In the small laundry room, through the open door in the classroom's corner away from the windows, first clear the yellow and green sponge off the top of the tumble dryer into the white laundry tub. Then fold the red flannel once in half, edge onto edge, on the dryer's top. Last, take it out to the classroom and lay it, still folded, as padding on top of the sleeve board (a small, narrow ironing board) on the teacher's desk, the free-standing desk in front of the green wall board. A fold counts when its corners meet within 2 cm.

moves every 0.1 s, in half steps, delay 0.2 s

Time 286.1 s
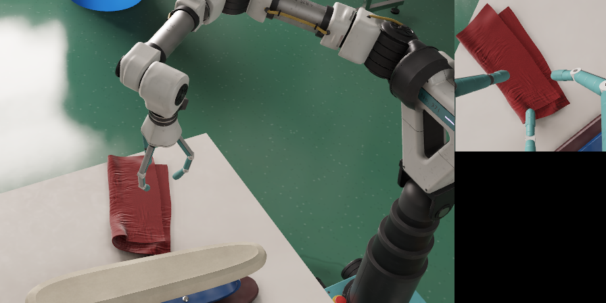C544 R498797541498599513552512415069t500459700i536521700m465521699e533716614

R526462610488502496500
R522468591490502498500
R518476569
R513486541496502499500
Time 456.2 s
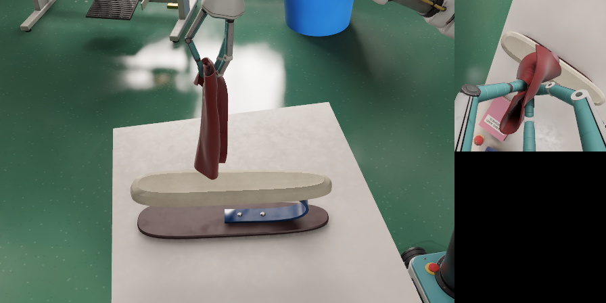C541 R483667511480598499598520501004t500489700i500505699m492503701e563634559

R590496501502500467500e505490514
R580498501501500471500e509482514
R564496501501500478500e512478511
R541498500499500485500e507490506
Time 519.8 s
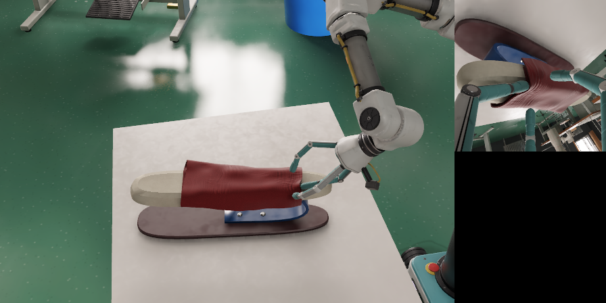C541 R531741501436574520423438482047t500491699i535520699m465520699e558643561

R504494499
hold
R505494497
R505496497
hold
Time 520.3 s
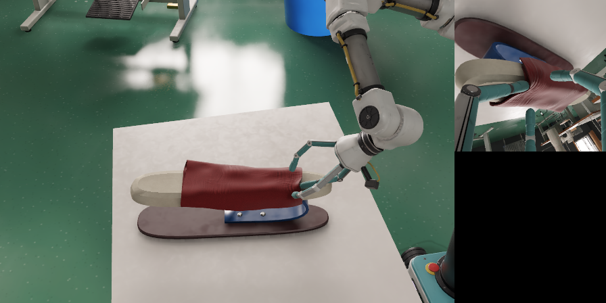C541 R530740501436574520423438482047t500491699i535520699m465520699e559643561

hold
hold
R498496500
R494496499
R490496500
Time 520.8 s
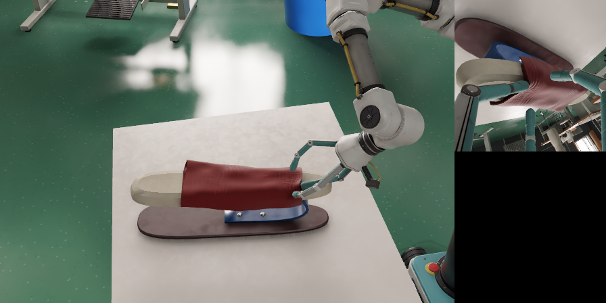C541 R531740501436574520423438482047t500491699i535520699m465520699e559642561

R488498499
R489500502
R489502502
hold
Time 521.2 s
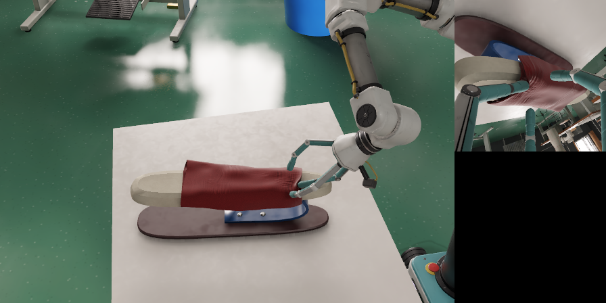C541 R529740501436574520423438482047t500491699i535520699m465520699e558642562

hold
hold
hold
R500498498496500493500
R498498500493502486500
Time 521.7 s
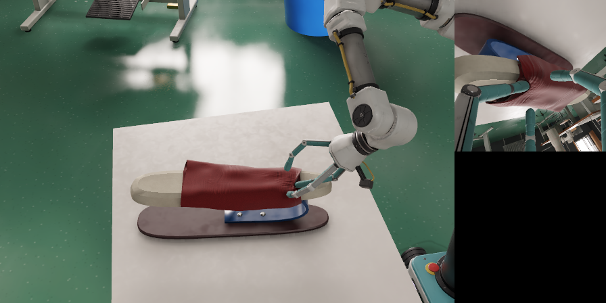C541 R527740501436574520423438482046t500491699i535520699m465520699e558643563

R496498501491504479500
R497500503491506477500
R498500501491506477500
R498500501491504477500
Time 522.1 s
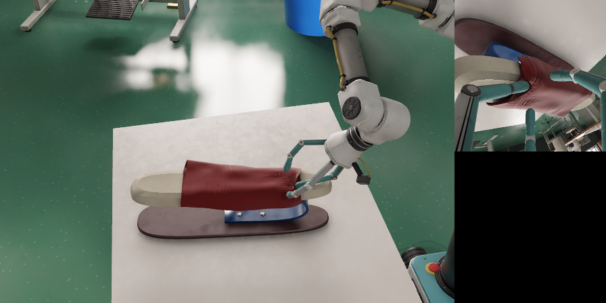C541 R527741501442580518418444485046t500491699i535520699m465520699e557644567

R498498500494504484500
R500498500
hold
hold
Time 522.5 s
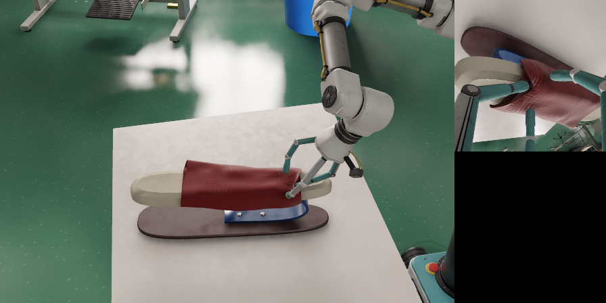C541 R527741502453587515412454490046t500491699i535520699m465520699e556646573

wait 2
Ri493496500m506496500
Ri490494498m510494498
Ri490494498m510494498
Ri490494498m510494498
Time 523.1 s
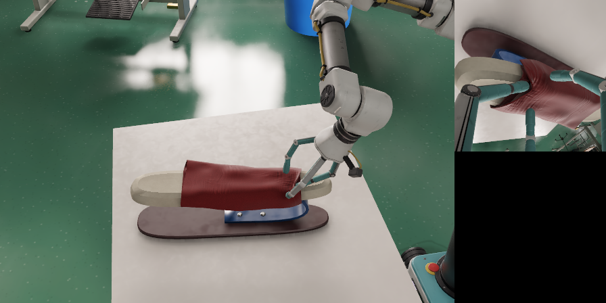C541 R527741502453587515412454491044t500491699i533519699m467519699e556647573

Ri490495497m509494497
Ri491495497m509495497
Ri492495498m508496498
Ri494496499m506497499
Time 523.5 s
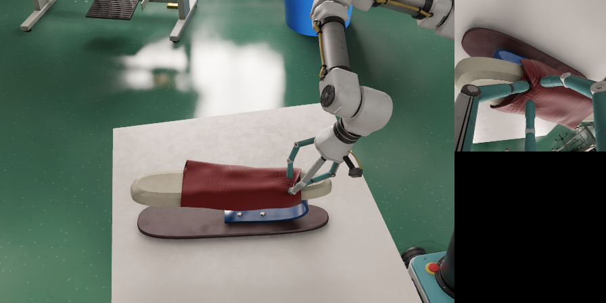C541 R527741502453587515412454491022t500491699i519511696m481511696e556647573

Ri494496499m506497499
Ri494497499m506496499
Ri494497499m506496499
Ri494497499m506496499
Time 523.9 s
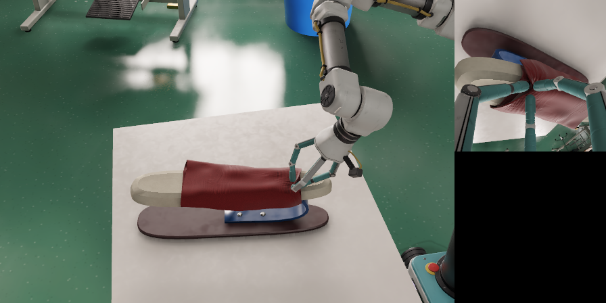C541 R527741502453587515412454491008t500491699i510505694m490506694e556647573

Ri493496499m506497499
Ri493496498m507497498
Ri492496498m507496498
Ri492496497m507496498
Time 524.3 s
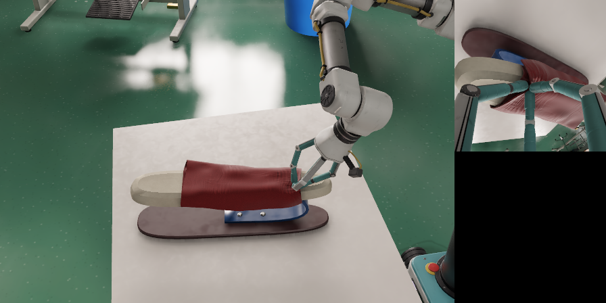C541 R527741502453587515412454491002t500489700i505502694m495502694e556647573

Ri491496497m507496498
Rm508496497
hold
Rm509496497
Ri490496496
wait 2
R502494499e501496502
R505488497500498502500e504490501
R507486497500498508500
R511488498501498515500
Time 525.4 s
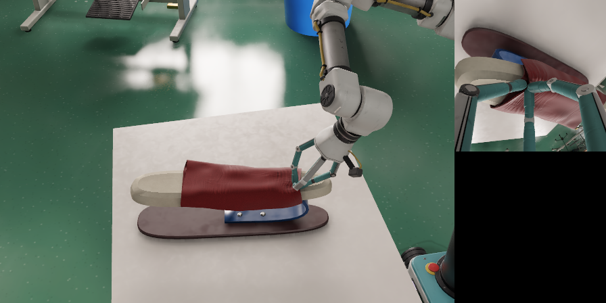C541 R527741502453587515412454491001t500487701i504500695m496500694e556647573

R515492499500496518500
R517494498499496522500
R517494498500496525500
R517494498501496523500
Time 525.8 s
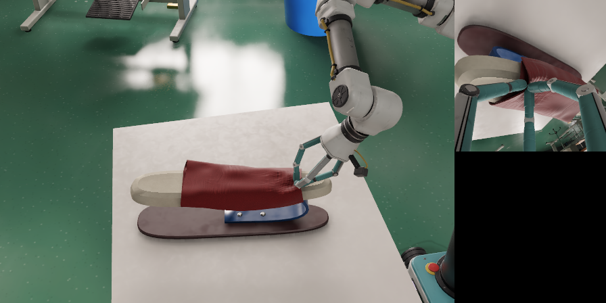C541 R528739501446583514416447489001t500487701i504500695m496500694e557644572

R513494499500498516500
R506496499
hold
hold
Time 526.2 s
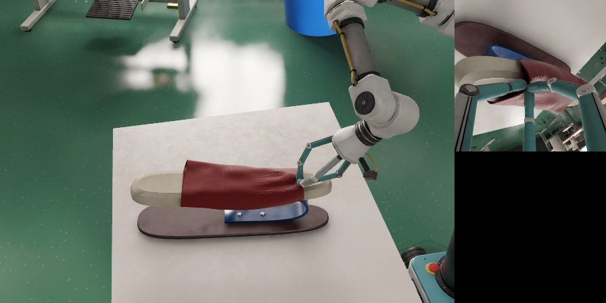C541 R530738501436576513423437488001t500487700i504500694m496501695e558641568

hold
R503500503
R503500507
R502502511
R500502510498500500500
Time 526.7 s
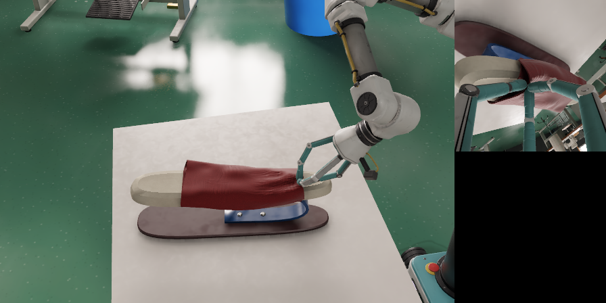C541 R530738502436575513424437488001t500487700i504500694m496501695e559641568

R502502511492500500500
R502502511488500499500
R502504511484500500500
R500504508484500500500
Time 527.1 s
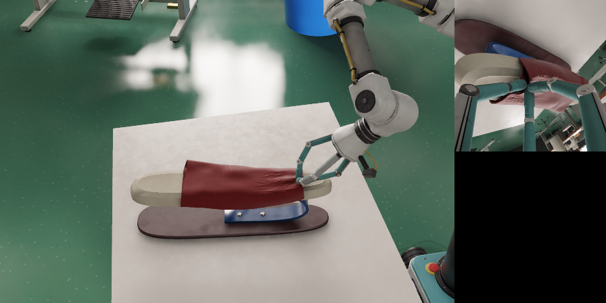C541 R530739503436576511423437489001t500487700i504500695m496501695e558641571

R500506508482500500500
R500504508482500500500
hold
R501500502
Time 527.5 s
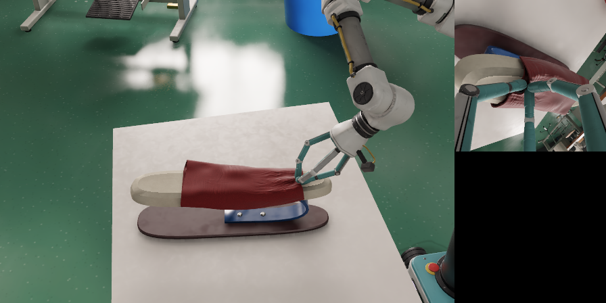C541 R529740505436577503423436496001t500487701i504500695m496501695e558642578

hold
hold
R501498502
R501496506
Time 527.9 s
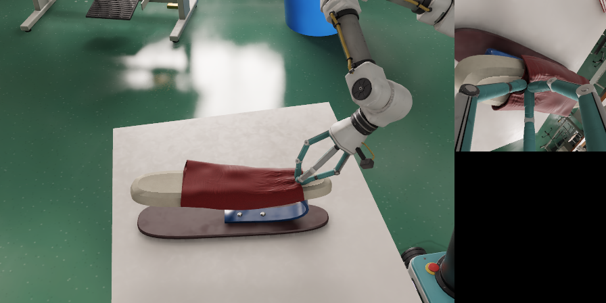C541 R529741505436577500423436499001t500487701i504500695m496501695e558643582

R500496508
R500496508
R501498504
hold
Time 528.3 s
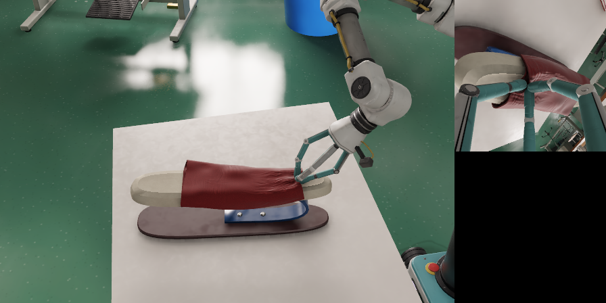C541 R529740506436577500423436499001t500487701i504500695m496501695e558643583

hold
Ri508508504m491507504
hold
Ri509507503m491506503
Ri508504501m492504501
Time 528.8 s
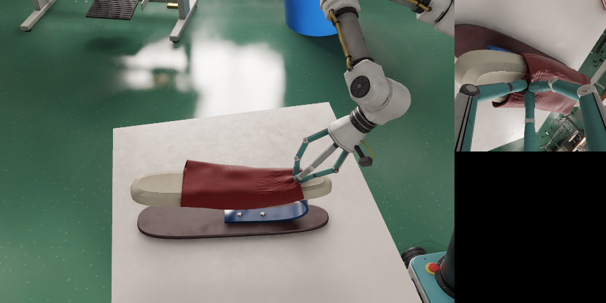C541 R529740507436577500423436499005t500490700i507504697m493504697e558643584

Ri507504501m493504501
Ri507504501m493504501
Ri507504501m493504501
Ri507504500m493504500
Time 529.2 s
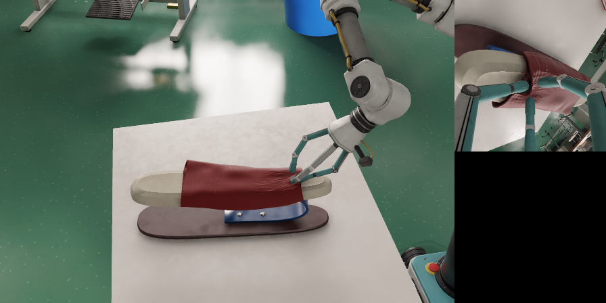C541 R529740507436577500423436499021t500491699i518510699m482510699e558643584

Ri507504500m493504500
Ri507504500m493504500
Ri507504500m493504500
Ri507504500m493504500
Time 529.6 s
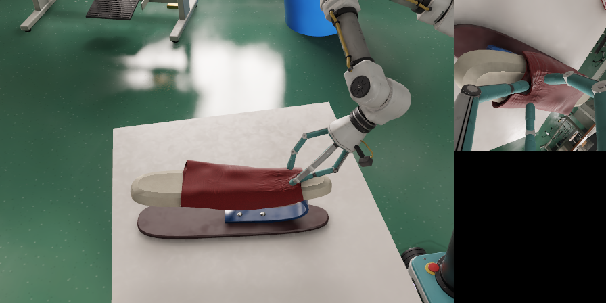C541 R529740507436577500423436499035t500491699i527516700m473515700e558643584

hold
Ri502501500
R504498499
R510500500
R516502504
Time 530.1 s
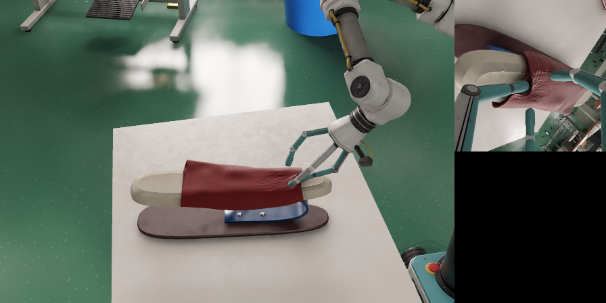C541 R529740507436577500423436499047t500491699i535520700m465520700e558643584

R519502505
R522500503
R522498503
R522496501
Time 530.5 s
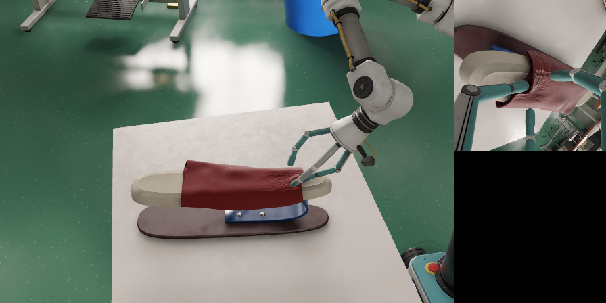C541 R531741508436577500423436499047t500491699i535520700m465520700e558643584

R520496501
R520496501
R520496501
R518496500
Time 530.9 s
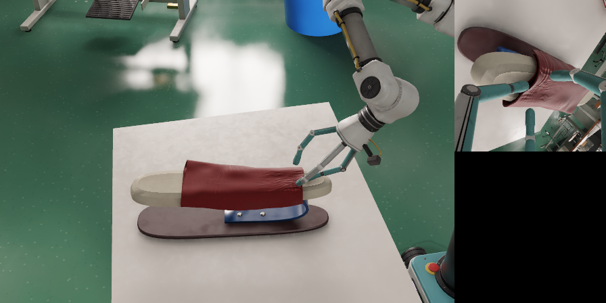C541 R534741508436577500423436499047t500491699i535520700m465520700e558643583

hold
hold
hold
hold
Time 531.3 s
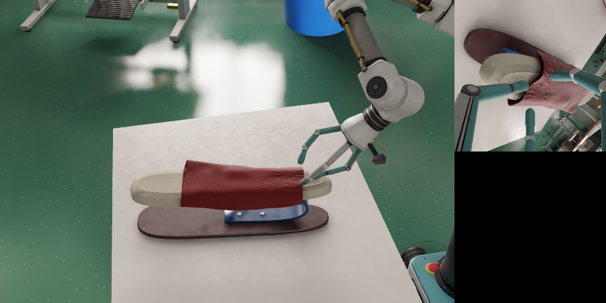C541 R536740509436577500423436499047t500491699i535520700m465520700e558642582

hold
R506482491t500479500i492495500m509495500
R510466484t500473500i496498500m504498500e509478498
R513446472t500474500i503502500m497502500
R513438464t500482500i511507500m489507500
R509436453t500484500i514508500m486508500
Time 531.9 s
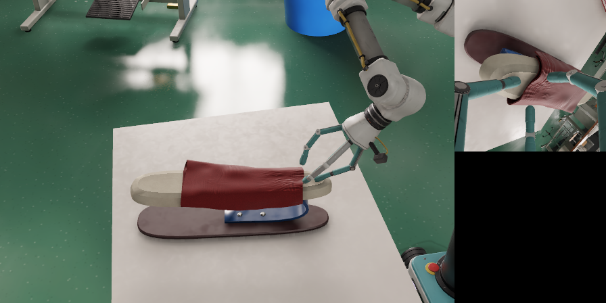C541 R537738508436577500423436499052t500471700i530517700m471517700e559641582

R503440443t500484500i515508500m485508500
R495446435t500484500i515508500m485508500
R490454430t500484500i515509500m485509500
R482462428502500499500t500484500i514509500m486509500
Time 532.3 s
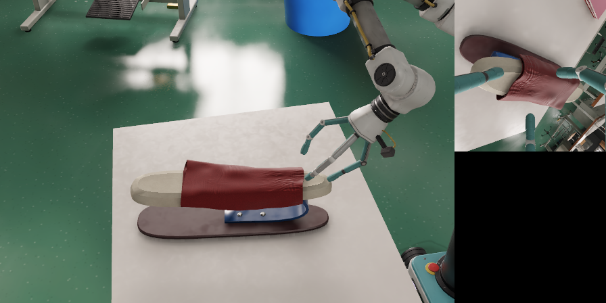C541 R538728501436577500423436499092t500447700i545526700m455526700e561635578

R476470427506500493500t500484500i514508500m486508500
R467480424509498488500t500484500i514508500m486508500
R460488425512498482500t500484499i514508499m486508499
R454496427518498476500t500485499i513508499m487508499
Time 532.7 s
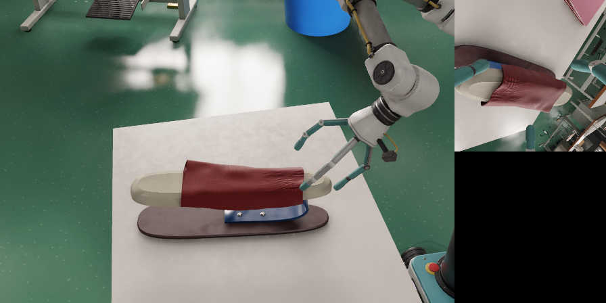C541 R535721489437578501422437498138t500424700i565538700m435538700e562634569

R451502431523500473500t500491500
R449506437526500469500i504502500m496502500
R450510443528500468500
R450512449528500468500
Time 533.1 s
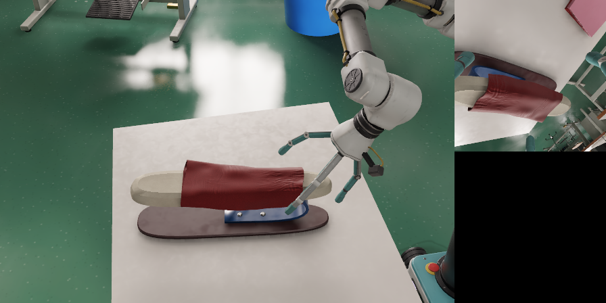C541 R528721477448585509415449492175t500404699i583548699m417548699e561639557

R453514454526498467500
R460514460523498473500
R469512468518498477500
R482506481511500488500
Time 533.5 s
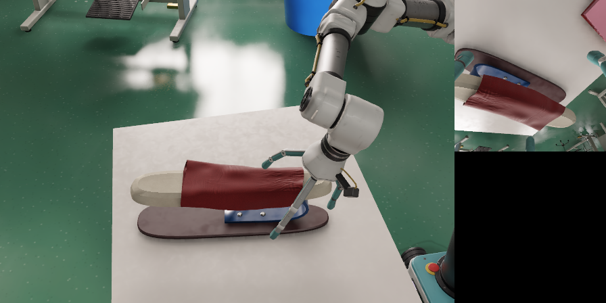C541 R520724469466591524406469485175t500404700i584548699m416548699e562648539

hold
hold
hold
hold
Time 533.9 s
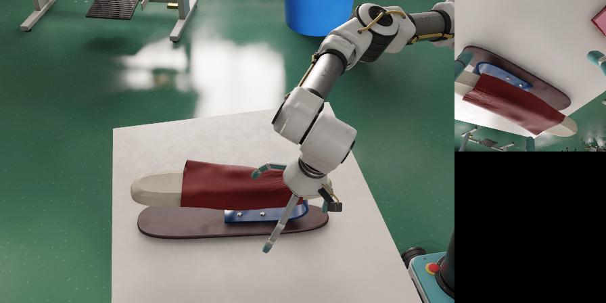C541 R517725465476592532403481483175t500404700i584548699m416548699e566655526

hold
hold
hold
hold
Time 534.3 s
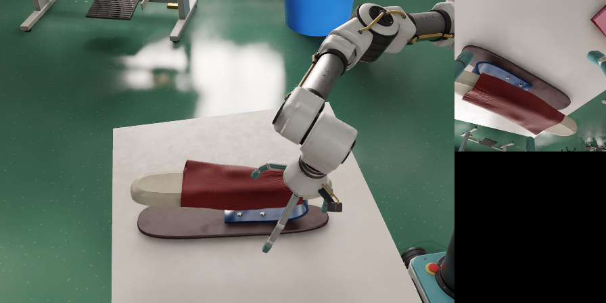C541 R517725466476592532404480483175t500404700i584548699m416548699e566655526

hold
hold
hold
hold
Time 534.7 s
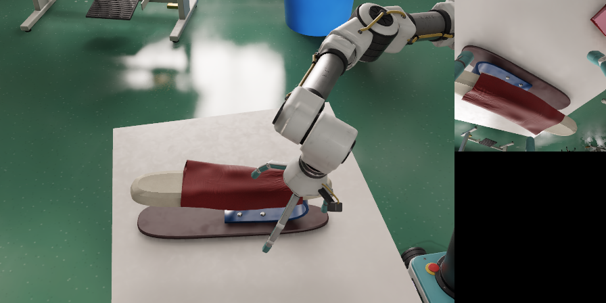C541 R517725466476592532404480483175t500404700i584548699m416548699e566655526

hold
hold
hold
hold
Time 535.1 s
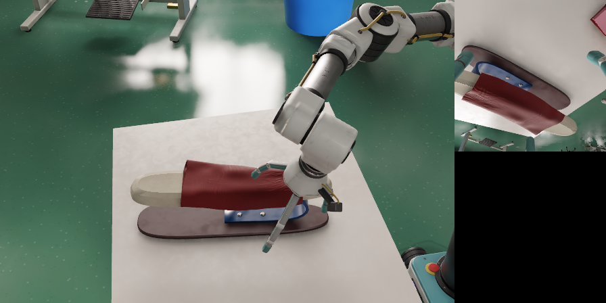C541 R517725466476592532404480483175t500404700i584548699m416548699e566655526

done
